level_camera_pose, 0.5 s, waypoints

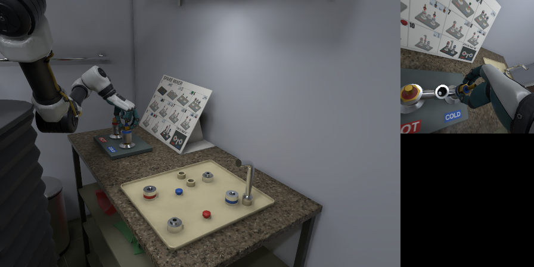R -286 396 1094, 0 100 0, 100 0 8, 28, tips 17 26 125, 24 67 125, 6 70 125, -10 41 57, -22 41 51. Base. Camera 512, 2 36 93, 100 -5 0
R429599524500600500600500508028t500500500i500500500m500500500r500500500l500500500 B500500500

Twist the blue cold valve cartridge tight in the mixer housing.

R429599523500600500538500593044t498492500i500509500m500507500r500499507l501497507
